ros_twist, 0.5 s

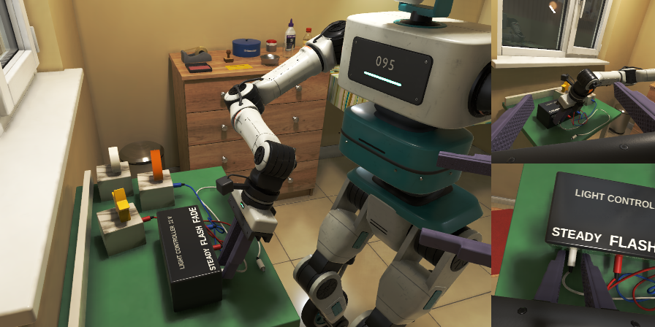R 521 15 792, 37 -6 -93, -18 -98 0, 26. L 335 292 1081, 52 -85 -7, -79 -51 34, 128. Base. Camera 769 523 1366, -43 -75 -50, -87 49 2

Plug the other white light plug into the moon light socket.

right_twist: {linear: {x: -0.034, y: 0.005, z: 0.054}, angular: {x: 0.00, y: -0.02, z: 0.45}}
right_gripper: {position: 0.026}
left_twist: {linear: {x: 0.000, y: 0.000, z: 0.000}, angular: {x: 0.00, y: 0.00, z: 0.00}}
left_gripper: {position: 0.128}
cmd_vel: {linear: {x: 0.000, y: 0.000}, angular: {z: 0.000}}
